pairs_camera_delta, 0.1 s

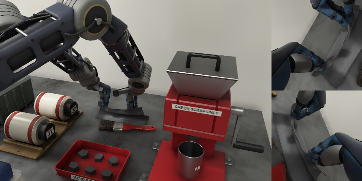R -21 66 1014, 0 88 48, -21 -47 86, 0, tips 14 33 105, 20 41 105, 3 39 106, -10 38 102. L -130 56 1048, -1 89 45, -54 37 -75, 0, tips 13 -34 106, 17 -45 106, 3 -43 107, -10 -38 102. Camera 580, 1 -89 -45

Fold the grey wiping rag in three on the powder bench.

R: position x=+2 y=-8 z=+9 rotation rx=+0.0 ry=-0.1 rz=-0.1 thumb thumb_x=+0 thumb_y=+18 thumb_z=-7 index index_x=-3 index_y=-8 index_z=-3 middle middle_x=+1 middle_y=-6 middle_z=-3 ring ring_x=+0 ring_y=+0 ring_z=+0 | L: position x=+1 y=-10 z=+7 grip=+1 thumb thumb_x=+2 thumb_y=-21 thumb_z=-8 index index_x=-1 index_y=+14 index_z=-5 middle middle_x=+1 middle_y=+8 middle_z=-4 ring ring_x=+0 ring_y=-1 ring_z=+0
